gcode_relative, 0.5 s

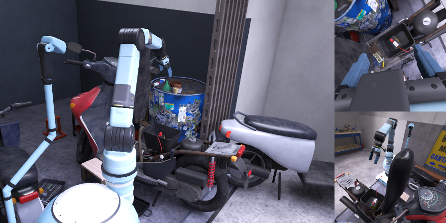R 855 337 1148, 47 5 -88, -17 -97 -15, 94. Camera -631 -955 1674, 70 59 -39, 66 -74 7

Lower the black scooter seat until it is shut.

G91 G1 X-26.7 Y69.5 Z97.2 A-1.6 B-6.3 C7.5 S94.0
